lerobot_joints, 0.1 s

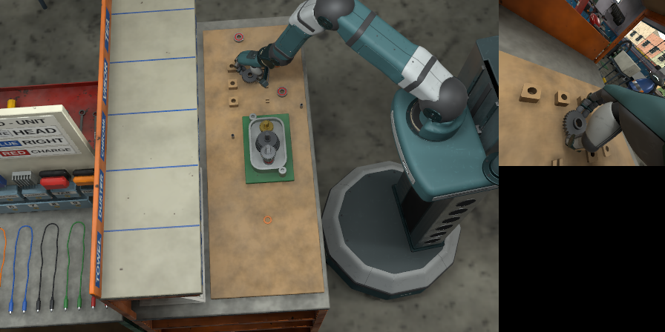R joints 45 63 98 -18 0, 479 -405 45, 0 0 -100, 70 -71 0, 46, tips 15 15 124, 24 76 126, 7 76 126. Torso joints 830. Camera 603 628 1827, -3 -37 -93, -98 19 -4
{"j1.pos": 45.5, "j2.pos": 62.6, "j3.pos": 98.5, "j4.pos": -18.0, "j5.pos": -0.3, "grip.pos": 47, "thumb_x.pos": 14.7, "thumb_y.pos": 15.4, "thumb_z.pos": 124.3, "index_x.pos": 23.7, "index_y.pos": 75.9, "index_z.pos": 125.6, "middle_x.pos": 6.7, "middle_y.pos": 76.0, "middle_z.pos": 125.6, "t1.pos": 830.0}

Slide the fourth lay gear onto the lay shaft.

{"j1.pos": 45.4, "j2.pos": 62.0, "j3.pos": 99.0, "j4.pos": -18.0, "j5.pos": -0.3, "grip.pos": 32, "thumb_x.pos": 15.0, "thumb_y.pos": 25.1, "thumb_z.pos": 123.3, "index_x.pos": 23.5, "index_y.pos": 71.8, "index_z.pos": 125.2, "middle_x.pos": 6.6, "middle_y.pos": 71.2, "middle_z.pos": 124.7, "t1.pos": 830.1}
